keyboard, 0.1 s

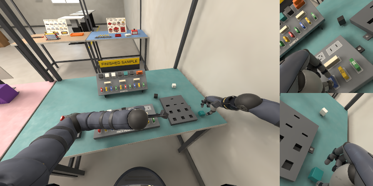R 404 482 336, 0 100 0, -6 0 100, 25, tips 15 19 124, 15 75 125, 7 43 74, -10 40 66, -22 39 60. L 13 489 272, 7 100 0, 9 0 -100, 0, tips 15 -36 124, 16 -57 126, 6 -44 74, -10 -40 66, -22 -39 59. Base. Head 0 45. Camera 553, 0 71 71, 100 0 0

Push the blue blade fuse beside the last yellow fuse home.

L> d5 r2 w1
